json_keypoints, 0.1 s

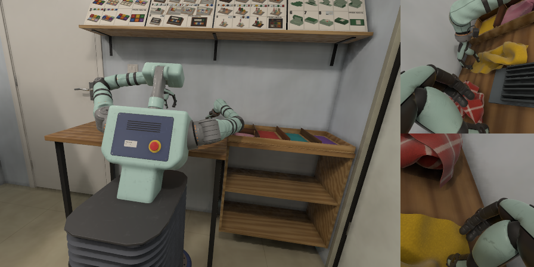R 761 -177 818, 1 1 -100, 74 67 1, 29, tips 12 19 105, 18 61 105, 4 61 105. L 508 39 987, 7 -6 -100, -77 63 -9, 35, tips 13 -15 104, 18 -63 105, 3 -63 106. Base. Camera -651 -317 1158, 95 13 -27, 15 -99 6
{"right": {"points": [760.1, -178.2, 938.5, 742.9, -193.6, 818.2, 779.4, -160.6, 818.8], "thumb": [12.4, 18.9, 104.6], "index": [17.8, 60.7, 105.4], "middle": [3.6, 60.7, 105.2]}, "left": {"points": [499.0, 46.5, 1106.6, 486.4, 56.8, 984.6, 528.7, 21.9, 989.7], "thumb": [12.5, -15.4, 104.3], "index": [17.9, -63.3, 105.4], "middle": [3.3, -62.9, 105.5]}, "base": [0.0, 0.0, 0.000]}

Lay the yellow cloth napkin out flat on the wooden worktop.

{"right": {"points": [760.3, -178.3, 934.1, 739.8, -196.6, 813.7, 783.1, -157.6, 814.5], "thumb": [12.4, 14.2, 104.5], "index": [17.7, 64.5, 105.3], "middle": [3.7, 64.6, 105.1]}, "left": {"points": [499.0, 46.7, 1106.6, 486.2, 57.0, 984.5, 528.8, 22.0, 989.7], "thumb": [12.7, -15.2, 104.3], "middle": [3.3, -63.7, 105.5]}}
